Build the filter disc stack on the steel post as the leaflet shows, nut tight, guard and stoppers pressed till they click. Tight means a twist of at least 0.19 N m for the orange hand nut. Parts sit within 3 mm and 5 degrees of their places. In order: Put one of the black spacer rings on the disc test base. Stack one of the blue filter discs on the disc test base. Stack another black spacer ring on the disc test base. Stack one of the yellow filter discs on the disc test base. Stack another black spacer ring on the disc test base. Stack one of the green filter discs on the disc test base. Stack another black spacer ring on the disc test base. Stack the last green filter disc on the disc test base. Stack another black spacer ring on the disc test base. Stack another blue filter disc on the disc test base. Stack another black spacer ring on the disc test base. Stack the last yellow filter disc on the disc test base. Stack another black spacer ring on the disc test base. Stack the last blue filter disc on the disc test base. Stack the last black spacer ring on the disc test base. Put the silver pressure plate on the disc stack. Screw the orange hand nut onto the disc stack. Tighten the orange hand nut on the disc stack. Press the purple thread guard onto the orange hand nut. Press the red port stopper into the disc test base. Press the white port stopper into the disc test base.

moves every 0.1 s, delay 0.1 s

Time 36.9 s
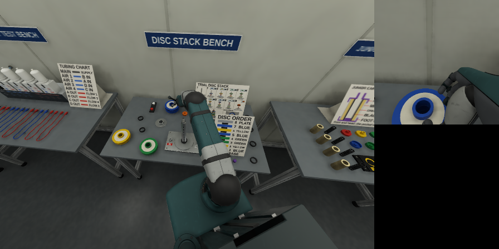C552 R469690459444579525540500592036t515511613i515582614m506543574e508593353

hold
hold
hold
hold
hold
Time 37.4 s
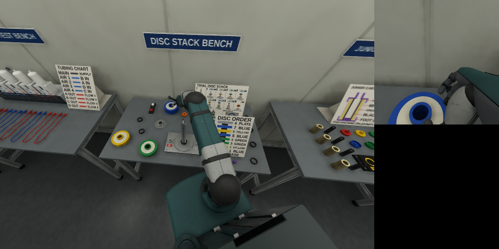C552 R469689460444579525540500592036t515511613i515582614m506543574e507593354

hold
hold
hold
R491510504500499500500t500501498i500499498
R483521508500498500500t500501500i500499500
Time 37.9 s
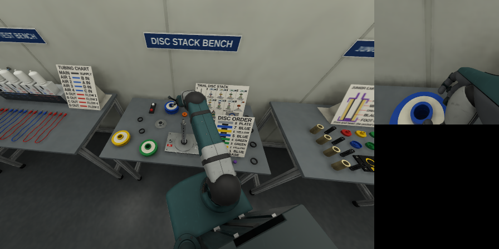C552 R468689460444579525540500592036t515512613i515582614m506543574e507595355

R482527508500498500500t500503499i500497499m500500499
R488524505t500502497i500499498m500501500
R494515502t500503499i500497499
R498507501t501502497i501498496m500500501
R500503501500500500500t500502500i500497499m500499500
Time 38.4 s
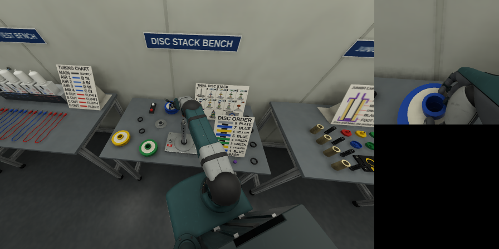C552 R462700463443579523538500593031t515515610i515579611m506544574e504607356

R500504500t500510499i501491498m500500497
Rt501516496i502485495m500500497
Ri502487495m500500497
Rt501515496i502486495m500500497
Rm500500497
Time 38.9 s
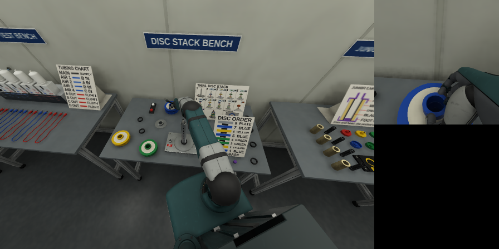C552 R462701463443579523538500593023t516520609i516573609m506544570e504608356

R501497499t501518491i503483491m500500497
R501487499m500500497
R502475494t501518492m500500497
R504466486t501514495i502487494m500500497
R506462480t500509497i501491497m500500497
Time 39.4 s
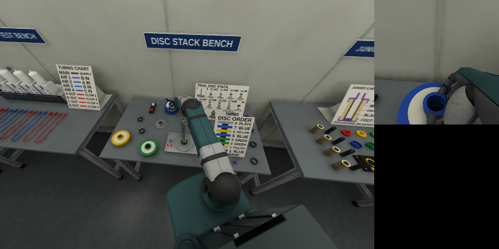C552 R462694461443579523538500593023t516520607i516574608m506544565e505597354

R507461476t501511496i502489496m500501498
R506465477t501513496i502488495
R505471481t501515495i502486494
R503481487t501517495i503484494
R501491494i503484493
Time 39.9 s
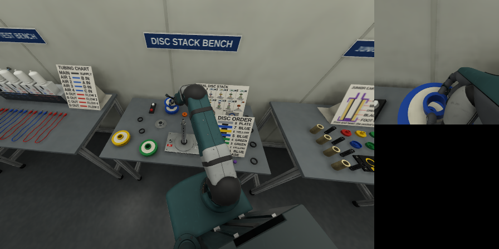C552 R466676451443579524538500593024t516520607i516574607m506545562e507577348

Rt501515495i502485494
R499500500t500511497i501490496m500501499
Rt500507498i501493498
B496500500
Rm500500501 B484500500
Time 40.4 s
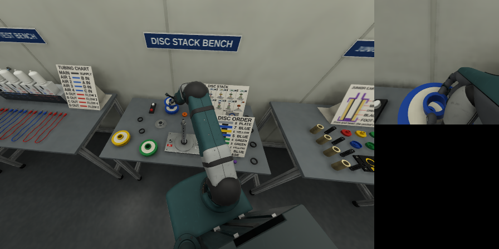C552 R466675450443579523538500593025t516519607i516574607m506545562e507577347

B469500500
B463500501
B468500502
B482500502
hold
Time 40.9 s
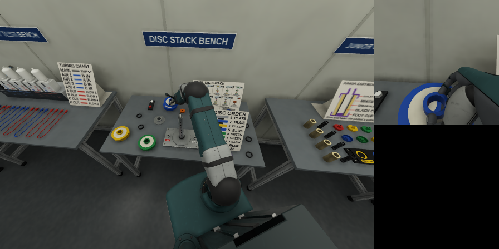C552 R466675450443579523538500593025t516519607i516574607m506546563e507577348

hold
hold
hold
hold
hold
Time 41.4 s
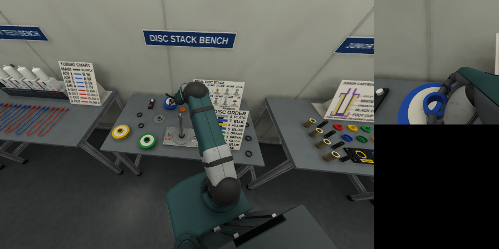C552 R466675450443579523538500593025t516519607i516574607m506546563e507577347

hold
hold
R504487488
R509474477
R512464468t501509498i501492497
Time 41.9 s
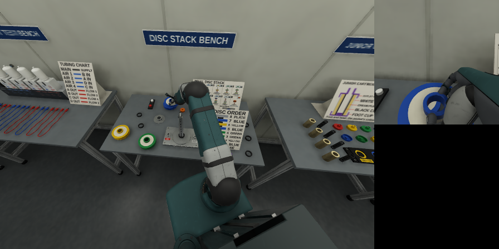C552 R467672446443579523538500593025t516519607i516574607m506546563e508570343

R512462464t501511497i501490496
R512462463t501513497i502488496
R512461462t501515496i502486495
R512461461t502517495i503485494
R511462461499500500500t502518495i503483493
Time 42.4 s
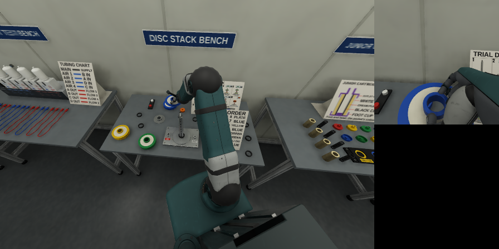C552 R474652428443579524538500592025t516519607i516574607m506546563e514549326

R511464460
R512465458t502520493i503482492
R513469456
R514474454
R514484451
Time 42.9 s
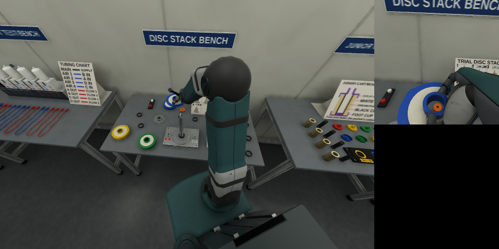C552 R480636409443579524539500592024t517520607i517574607m506546563e520538307

R514495450t501519494
R511509456
R508521466
R504529481t501516495i502484494
R501530493t501512496i501488496m500500499
